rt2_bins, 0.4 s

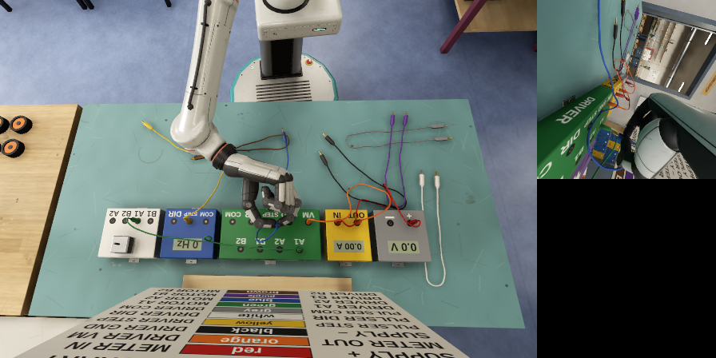R 887 -97 129, 93 14 -34, -14 99 4, 0, tips 25 54 155, 26 77 157, 9 64 89, -15 61 79, -32 60 72. Base. Camera 983 -98 774, -32 -2 -95, 7 100 -5

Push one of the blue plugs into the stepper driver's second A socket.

0 157 127 118 123 116 134 255 128 128 128 128 128 128 128 128 128 128 128 128 128 128 128 128 128 128
